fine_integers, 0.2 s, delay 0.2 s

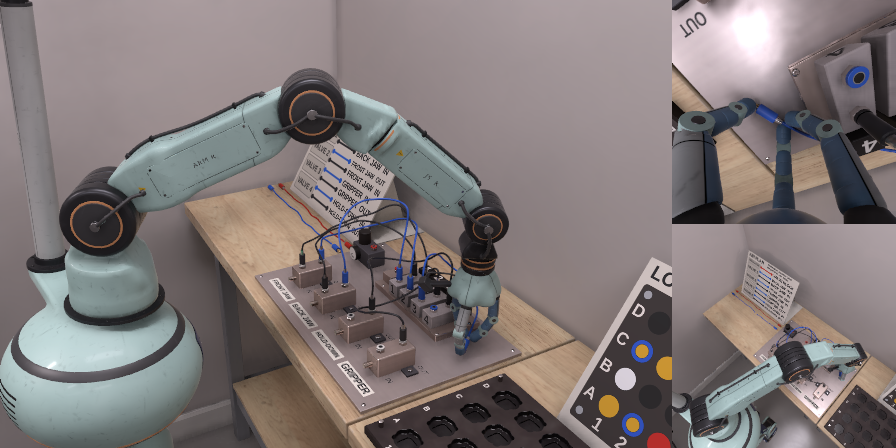R 518 -328 20, 1 6 -100, 91 41 4, 26, tips 0 -44 146, 9 5 148, -9 4 147. Camera -279 -1015 755, 53 73 -44, 81 -59 -2
51809,-32796,2032,-16912,-26238,-851,2636,0,-4399,14640,867,481,14751,-856,444,14716

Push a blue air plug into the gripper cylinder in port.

51655,-32861,2785,-16914,-26240,-861,2210,0,-4092,14740,669,397,14672,-735,368,14637
